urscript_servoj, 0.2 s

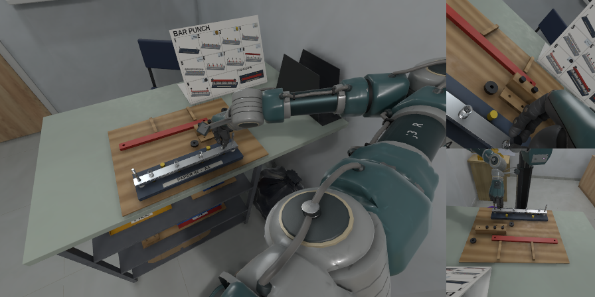R joints 57 102 -72 133 50 -58 67, 390 -381 883, -2 -3 -100, 94 -34 -1, 6, tips 15 36 125, 24 56 125, 6 58 126, -10 43 56, -22 42 51. Torso joints 631. Base. Camera 102 -63 1349, 44 -48 -76, -75 -67 0
servoj([1.0008, 1.7750, -1.2553, 2.3218, 0.8692, -1.0197, 1.1625])
rq_move(239)
set_thumb([0.015, 0.036, 0.125])
set_index([0.024, 0.056, 0.125])
set_middle([0.006, 0.058, 0.126])
set_ring([-0.010, 0.043, 0.056])
set_little([-0.022, 0.042, 0.051])
set_torso([0.631])
set_base([0.000, 0.000, 0.0000])

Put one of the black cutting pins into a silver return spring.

servoj([0.9987, 1.7738, -1.2586, 2.3198, 0.8658, -1.0173, 1.1637])
rq_move(233)
set_thumb([0.014, 0.035, 0.125])
set_index([0.024, 0.058, 0.125])
set_middle([0.006, 0.060, 0.126])
set_little([-0.022, 0.042, 0.050])
